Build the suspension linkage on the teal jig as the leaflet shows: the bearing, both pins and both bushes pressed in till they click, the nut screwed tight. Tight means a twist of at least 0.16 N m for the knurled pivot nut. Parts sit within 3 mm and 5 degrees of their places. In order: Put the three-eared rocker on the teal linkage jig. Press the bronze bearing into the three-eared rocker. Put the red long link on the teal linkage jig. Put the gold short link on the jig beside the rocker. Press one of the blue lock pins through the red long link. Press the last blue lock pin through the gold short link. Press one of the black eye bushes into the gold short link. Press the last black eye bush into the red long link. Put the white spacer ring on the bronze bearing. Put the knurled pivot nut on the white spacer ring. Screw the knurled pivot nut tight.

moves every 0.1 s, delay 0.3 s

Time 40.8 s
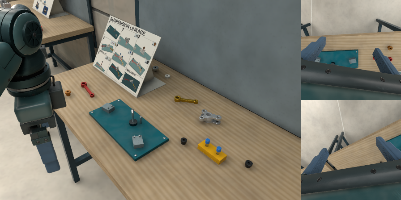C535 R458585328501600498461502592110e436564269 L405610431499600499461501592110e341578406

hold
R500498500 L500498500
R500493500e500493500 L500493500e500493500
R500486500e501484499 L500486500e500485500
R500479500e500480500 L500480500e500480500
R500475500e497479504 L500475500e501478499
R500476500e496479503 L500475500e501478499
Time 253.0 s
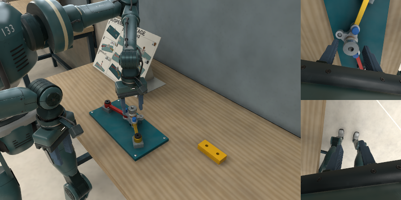C535 R442636375501600503468503405038e392562315 L480650439501600499406501467056e476568512

L501464500e494479503
L500459500
L500459500
L500459500
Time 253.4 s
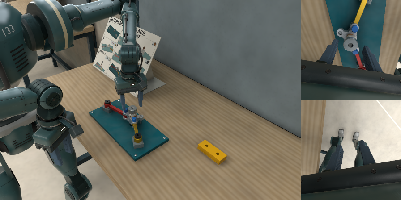C535 R442636375501600503468503405038e392562316 L480644439501600499406501467056e474565513

L500459499
L500465499
L500475499
L501485500
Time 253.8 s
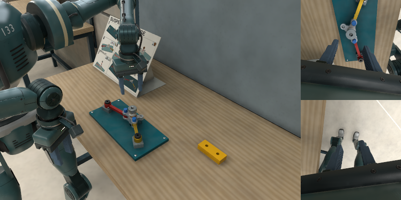C535 R442636375501600503468503405038e392562316 L480623439501600499406501467056e470554516

hold
L500499500
hold
hold
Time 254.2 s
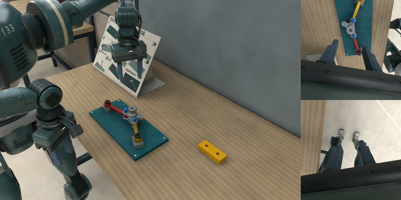C535 R442636375501600503468503405038e392562316 L480613439501600499406501467056e469553516

hold
hold
hold
hold
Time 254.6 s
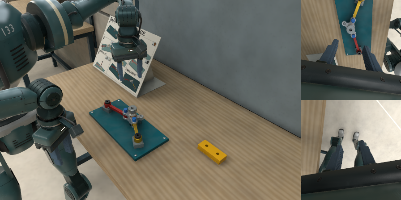C535 R442636375501600502468503405038e392562316 L480613439501600499406501467056e469554516

hold
hold
hold
hold
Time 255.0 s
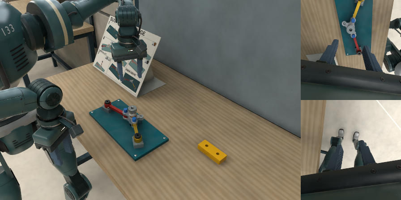C535 R442636375501600502468503405038e392562316 L480613439501600499406501467056e469554516

done
